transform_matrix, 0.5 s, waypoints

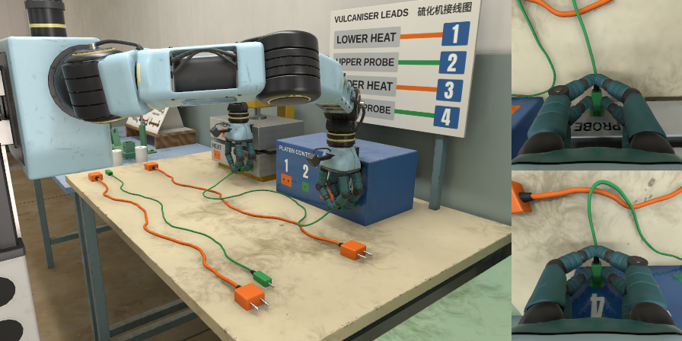R 543 -281 53, 0 0 -100, 1 100 0, 0, tips 19 -6 128, 19 4 128, -19 13 131, -19 -13 131. L 541 113 56, -1 0 -100, 3 100 0, 0, tips 19 3 131, 19 -7 132, -19 -13 131, -19 13 131. Base. Camera -110 -878 375, 56 78 -27, 81 -59 -1
right matrix: -1.000 0.009 -0.002 0.543 0.009 1.000 -0.001 -0.281 0.002 -0.001 -1.000 0.053; gripper: 0.000; thumb: 0.019 -0.006 0.128; index: 0.019 0.004 0.128; middle: -0.019 0.013 0.131; ring: -0.019 -0.013 0.131
left matrix: -1.000 0.026 -0.010 0.541 0.026 1.000 0.003 0.113 0.010 0.002 -1.000 0.056; gripper: 0.000; thumb: 0.019 0.003 0.131; index: 0.019 -0.007 0.132; middle: -0.019 -0.013 0.131; ring: -0.019 0.013 0.131
base: 0.000 0.000 0.000

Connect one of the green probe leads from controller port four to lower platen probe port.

right matrix: -1.000 0.010 -0.003 0.546 0.010 1.000 -0.001 -0.280 0.003 -0.001 -1.000 0.052; thumb: 0.019 0.010 0.119; index: 0.019 -0.020 0.111; middle: -0.019 -0.022 0.109; ring: -0.019 0.022 0.110
left matrix: -1.000 0.024 0.001 0.550 0.024 1.000 0.003 0.113 -0.001 0.003 -1.000 0.057; thumb: 0.019 -0.020 0.116; index: 0.019 0.028 0.107; middle: -0.019 0.020 0.110; ring: -0.019 -0.019 0.111
